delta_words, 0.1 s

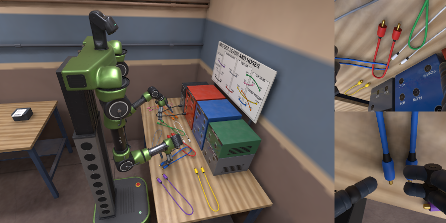R 20 1018 864, -11 99 -11, 66 -1 -75, 29, tips 0 -24 129, 12 23 130, -12 23 131. L 29 859 1212, 27 93 -26, 68 0 73, 126, tips 0 75 146, 12 -74 147, -12 -74 147. Base. Camera 1061, 2 56 83, 100 -4 0

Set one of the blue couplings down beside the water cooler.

R left 3 down 7 near 2 tipaway 0 close 2t500501500i500499500m500499500 Lt500500500i500500500m500500500 B500500500
